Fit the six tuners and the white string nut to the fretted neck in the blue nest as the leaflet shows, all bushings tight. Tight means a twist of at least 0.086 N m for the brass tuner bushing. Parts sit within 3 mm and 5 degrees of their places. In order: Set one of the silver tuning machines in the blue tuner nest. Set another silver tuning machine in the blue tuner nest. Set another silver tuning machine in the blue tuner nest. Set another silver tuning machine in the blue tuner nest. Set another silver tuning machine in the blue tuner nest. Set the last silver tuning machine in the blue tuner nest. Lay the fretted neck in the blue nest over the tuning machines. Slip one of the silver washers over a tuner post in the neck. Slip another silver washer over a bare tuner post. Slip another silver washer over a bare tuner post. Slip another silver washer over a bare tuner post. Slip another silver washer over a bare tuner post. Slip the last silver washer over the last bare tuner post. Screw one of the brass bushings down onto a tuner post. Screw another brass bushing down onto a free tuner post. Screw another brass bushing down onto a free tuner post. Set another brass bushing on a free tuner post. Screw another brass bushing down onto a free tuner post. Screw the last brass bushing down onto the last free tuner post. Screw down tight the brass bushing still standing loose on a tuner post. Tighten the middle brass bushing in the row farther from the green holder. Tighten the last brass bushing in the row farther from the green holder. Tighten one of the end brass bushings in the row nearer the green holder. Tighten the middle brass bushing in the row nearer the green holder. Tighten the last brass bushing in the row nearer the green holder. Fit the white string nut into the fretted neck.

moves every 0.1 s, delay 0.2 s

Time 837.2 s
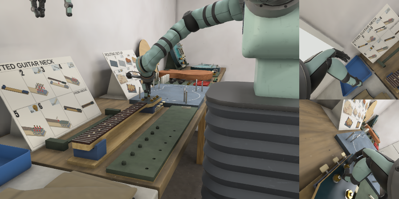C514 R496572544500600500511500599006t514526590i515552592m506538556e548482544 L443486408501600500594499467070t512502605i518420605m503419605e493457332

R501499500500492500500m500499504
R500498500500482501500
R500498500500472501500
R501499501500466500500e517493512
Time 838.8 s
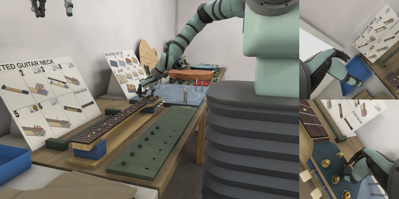C514 R494572544499600500400499491007t515526590i515553592m506537562e564471555 L443486409501600500594499467070t512502605i518420605m503419605e493457332

R500498499499470499500e486504493
R500498499500477499500e490506495
R501499499500488500500e493504496
Rt500501500e496502498
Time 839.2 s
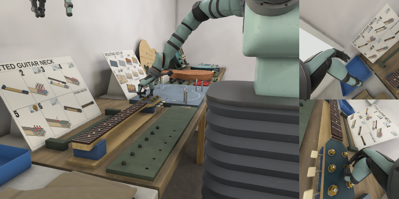C514 R494572543500600499417499444007t514526590i515553592m506537562e558471552 L443486409501600500594499467070t512502605i518420605m503419605e493457332

hold
R501499499500500500500
Rt500499500i500497500
Ri501495500
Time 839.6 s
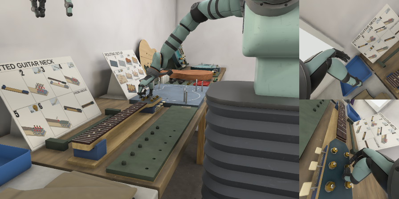C514 R494572543500600499421499438006t514526590i515553592m506537562e558471552 L443486409501600500594499467070t512502605i518420605m503419605e493457332

hold
Ri500495500
Ri500495500
Rt500502499i500498499
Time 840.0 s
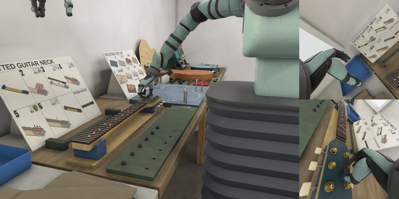C514 R494572543500600499421499438005t514525590i515548592m506537562e558471552 L443486409501600500594499467070t512502605i518420605m503419605e493457332

Rt501509496i502493495m500500498
Rt502514494i503489492m500500497
Rt502515492i503487491
Rt502516492i503486491m500500497
Rm500500497
hold
